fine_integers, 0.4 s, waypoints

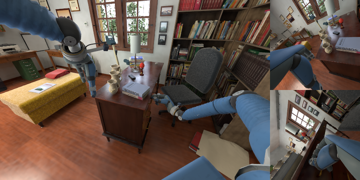R 785 -520 130, 66 76 0, 76 -66 0, 0, tips 41 62 198, 37 87 197, 10 49 139, -16 43 132. L 680 -5 440, 0 0 -100, -100 0 0, 154, tips 26 17 196, 37 -167 198, 7 -168 200, -22 -169 194. Camera 102 -39 731, 78 -33 -53, -38 -92 0
78539,-52014,12957,-17120,-7820,-17147,0,4132,6225,19780,3712,8685,19656,962,4915,13903,-1599,4262,13171,68005,-523,43978,22212,-22216,-46,15360,2645,1730,19639,3709,-16706,19849,707,-16768,19955,-2205,-16856,19366

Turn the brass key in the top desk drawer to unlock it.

78631,-52182,12999,-17131,-7787,-17155,0,4490,8541,18919,3681,7733,19324,963,5106,13391,-1601,4421,12669,68007,-539,43975,22213,-22216,-24,15360,2645,1730,19639,3709,-16706,19849,707,-16768,19955,-2205,-16856,19366
